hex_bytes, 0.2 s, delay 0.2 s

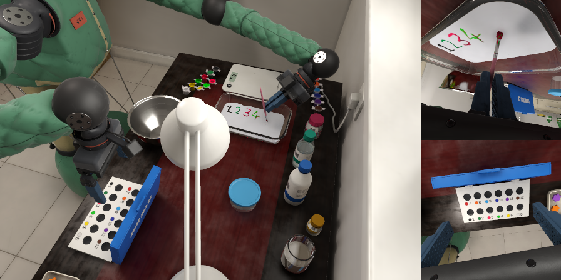R -216 571 386, 0 100 0, -21 0 -98, 110. L 181 716 742, -74 63 -24, 30 0 -95, 5. Camera 804, -1 76 64, 100 1 0

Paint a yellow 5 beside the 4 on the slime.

8008008008008008000007D67D2832800800800FFF
